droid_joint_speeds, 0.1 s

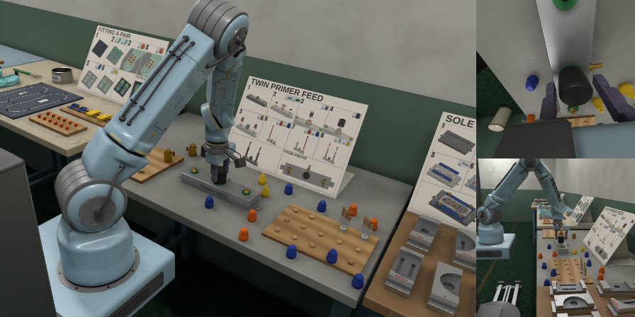R joints 27 38 35 124 -52 36 -62, 477 -3 66, 0 0 -100, 100 5 0, 53. Torso joints 507. Base. Camera -342 -562 662, 76 45 -47, 54 -84 7

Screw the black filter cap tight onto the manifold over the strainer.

[0.14, 0.05, 0.14, -0.01, -0.16, 0.08, -0.67, 0.27, 0.000, 0.000, 0.000, 0.00]
